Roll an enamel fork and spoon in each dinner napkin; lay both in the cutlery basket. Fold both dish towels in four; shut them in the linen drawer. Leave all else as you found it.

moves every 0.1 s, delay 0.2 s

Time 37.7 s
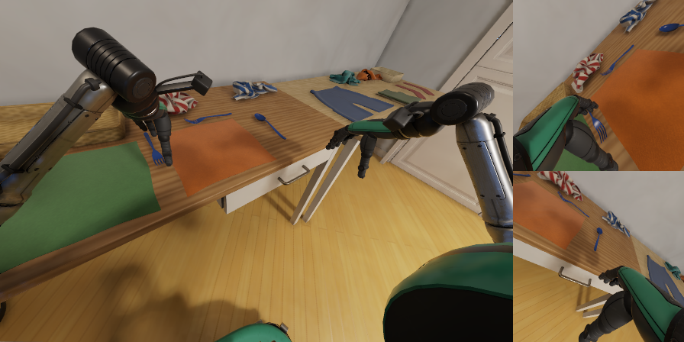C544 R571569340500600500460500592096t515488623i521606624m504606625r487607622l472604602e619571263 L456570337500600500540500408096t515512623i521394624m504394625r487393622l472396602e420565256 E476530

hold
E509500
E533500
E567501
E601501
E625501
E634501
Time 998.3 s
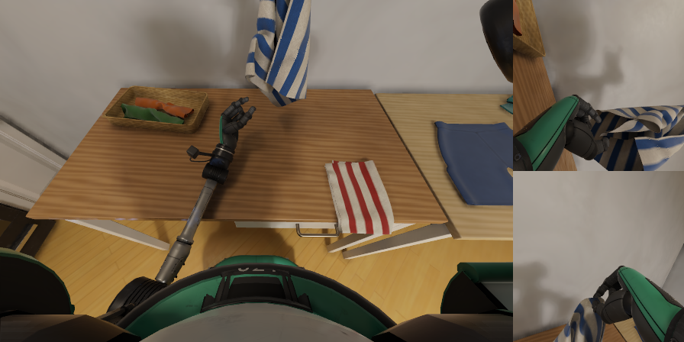C558 R517497363501578562560450562000t513540623i517554624m506545563r490543556l478541551e574515303 L497582358575445536543500410018t515476624i515430625m506457574r490460566l479461560e452606239 E500552

hold
hold
hold
hold
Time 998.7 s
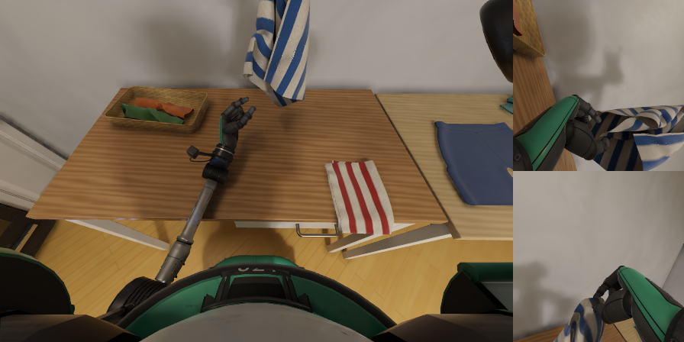C558 R517497363501578562560450562000t513540623i517554624m506545563r490543556l478541551e574515303 L497582358575445536543500410018t515476624i515430625m506457574r490460566l479461560e452606239 E500552

hold
hold
hold
hold
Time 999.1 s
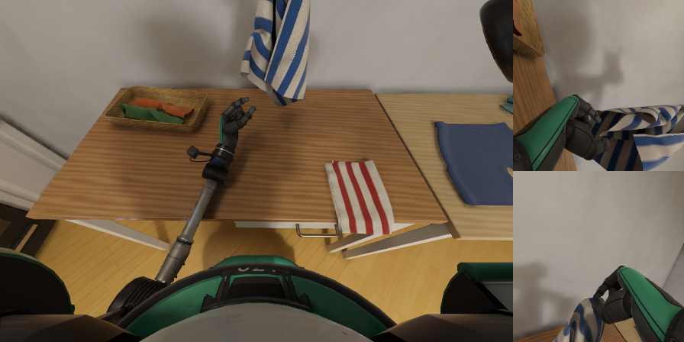C558 R517497363501578562560450562000t513540623i517554624m506545563r490543556l478541551e574515303 L497582358575445536543500410018t515476624i515430625m506457574r490460566l479461560e452606239 E500552

hold
hold
hold
hold
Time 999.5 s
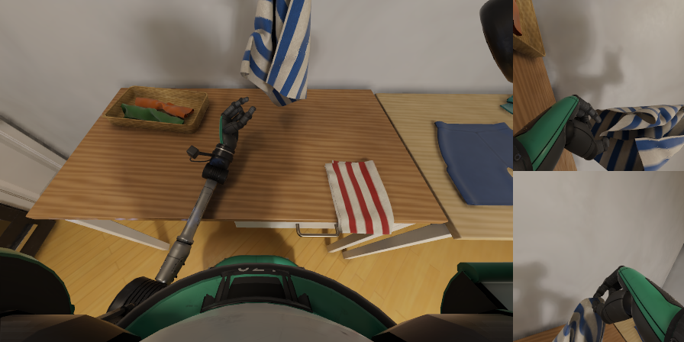C558 R517497363501578562560450562000t513540623i517554624m506545563r490543556l478541551e574515303 L497582358575445536543500410018t515476624i515430625m506457574r490460566l479461560e452606239 E500552

hold
hold
hold
hold
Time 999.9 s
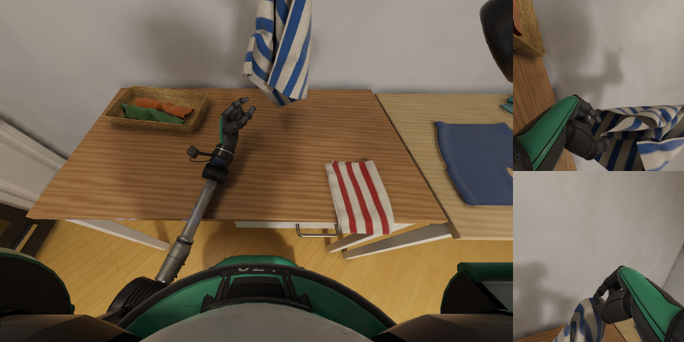C558 R517497363501578562560450562000t513540623i517554624m506545563r490543556l478541551e574515303 L497582358575445536543500410018t515476624i515430625m506457574r490460566l479461560e452606239 E500552

hold
hold
hold
hold
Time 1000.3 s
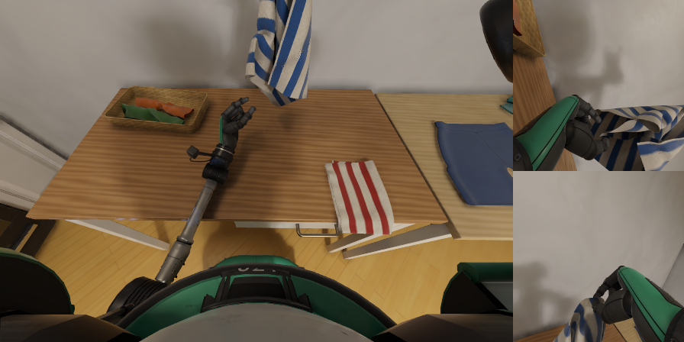C558 R517497363501578562560450562000t513540623i517554624m506545563r490543556l478541551e574515303 L497582358575445536543500410018t515476624i515430625m506457574r490460566l479461560e452606239 E500552

hold
hold
hold
hold
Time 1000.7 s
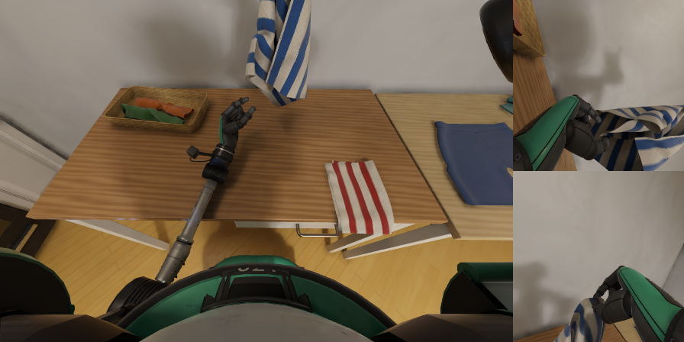C558 R517497363501578562560450562000t513540623i517554624m506545563r490543556l478541551e574515303 L497582358575445536543500410018t515476624i515430625m506457574r490460566l479461560e452606239 E500552

hold
hold
hold
hold
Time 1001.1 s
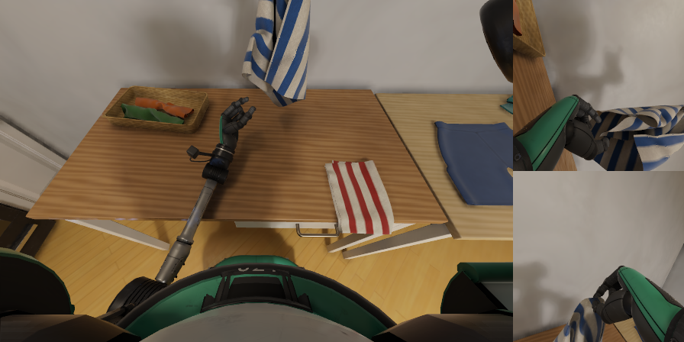C558 R517497363501578562560450562000t513540623i517554624m506545563r490543556l478541551e574515303 L497582358575445536543500410018t515476624i515430625m506457574r490460566l479461560e452606239 E500552

L501499501
L505498505500501502500e503501505
Re501498500 L510497510499503503500
L512498513498504504500
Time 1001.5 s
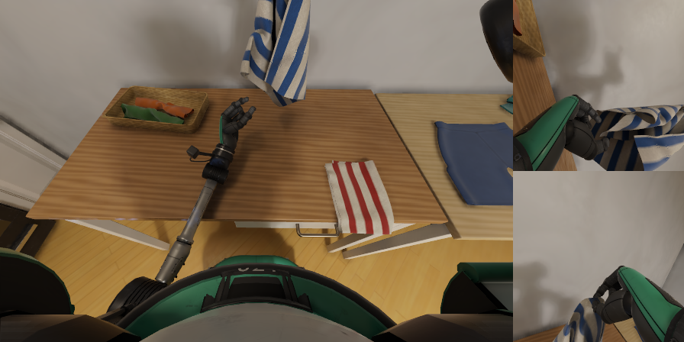C558 R517497363501578562560450562000t513540623i517554624m506545563r490543556l478541551e574515303 L497582358575445536543500410018t515476624i515430625m506457574r490460566l479461560e452606239 E500552

L512497514498504504500
L512498513498504504500
Rt504513495 L512497512498504504500
L512496509
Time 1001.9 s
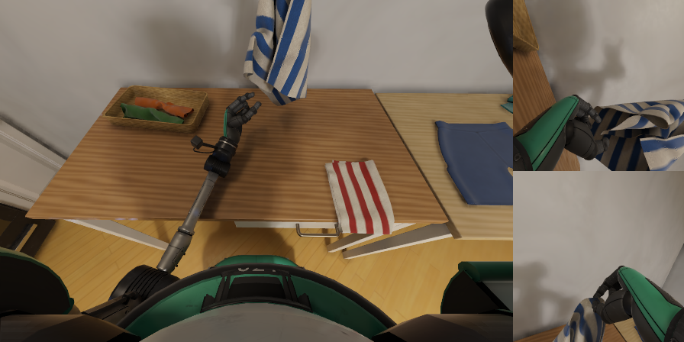C558 R517496363501578562560450562000t513540623i517554624m506545563r490543556l478541551e574514302 L501581363580450533539500408018t515476624i515430625m506457574r490460566l479461560e451605245 E500552

L511494506
L512493504
L512493504
L512493504
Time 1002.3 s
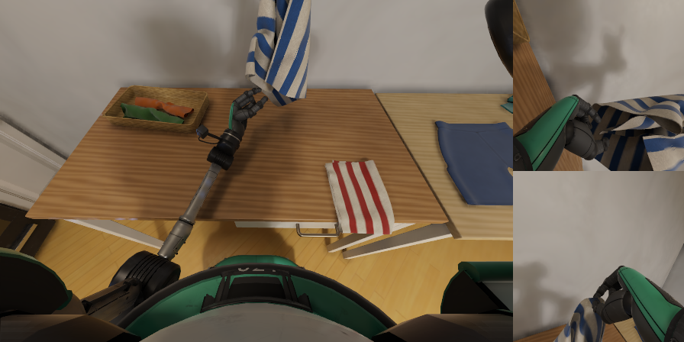C558 R517496363501578562560450562000t513540623i517554624m506545563r490543556l478541551e574514302 L506580367582453531535500406018t515476624i515430625m506457574r490460566l479461560e450604250 E500552

L511493504
L507496502
hold
hold
